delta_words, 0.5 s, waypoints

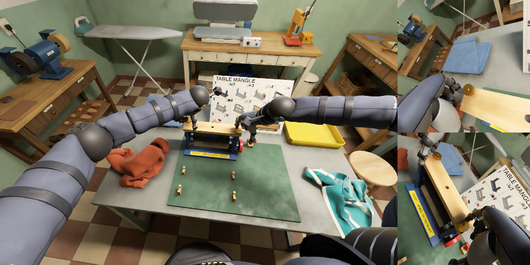R 192 503 425, 4 100 -8, -40 9 91, 53, tips 15 4 124, 17 100 124, 6 44 74, -10 40 66, -21 40 59. L -42 504 484, 6 100 -7, 61 -9 -79, 48, tips 15 -4 125, 14 -92 125, 6 -43 74, -10 -40 66, -21 -39 60. Base. Camera 709, 0 76 66, 100 0 0

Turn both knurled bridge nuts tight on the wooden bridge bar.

R right 16 down 1 near 18 cw 1 close 6i497488502m500500500r500500500l500500500 L right 29 up 1 away 15 tipaway 0 close 1t500501500i501504500m500500500r500500500l501500500 B500500499
